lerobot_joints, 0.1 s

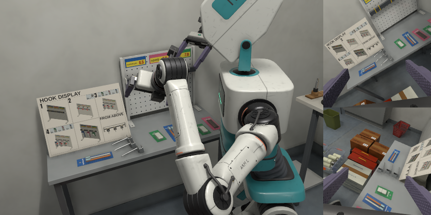R joints -37 69 96 125 -50 96 -15, 287 -336 397, 53 58 -63, 76 -65 3, 128. L joints 77 59 -26 122 -69 84 -18, 394 138 433, 37 -71 -60, -92 -21 -33, 128. Torso joints 305. Base. Camera 247 947 804, 12 -89 -45, -99 -10 -6
{"right_j1.pos": -37.0, "right_j2.pos": 69.3, "right_j3.pos": 95.7, "right_j4.pos": 124.6, "right_j5.pos": -49.5, "right_j6.pos": 95.8, "right_j7.pos": -15.2, "right_grip.pos": 100, "left_j1.pos": 77.3, "left_j2.pos": 58.8, "left_j3.pos": -25.9, "left_j4.pos": 121.6, "left_j5.pos": -69.2, "left_j6.pos": 84.5, "left_j7.pos": -17.8, "left_grip.pos": 100, "t1.pos": 305.0, "forward.pos": 0.0, "left.pos": 0.0, "turn_left.pos": 0.0}

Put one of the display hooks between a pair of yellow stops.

{"right_j1.pos": -37.0, "right_j2.pos": 69.3, "right_j3.pos": 95.6, "right_j4.pos": 124.6, "right_j5.pos": -49.5, "right_j6.pos": 95.8, "right_j7.pos": -15.2, "right_grip.pos": 100, "left_j1.pos": 77.3, "left_j2.pos": 58.8, "left_j3.pos": -25.8, "left_j4.pos": 121.6, "left_j5.pos": -69.3, "left_j6.pos": 84.4, "left_j7.pos": -17.8, "left_grip.pos": 100, "t1.pos": 305.0, "forward.pos": 0.0, "left.pos": 0.0, "turn_left.pos": -6.9}
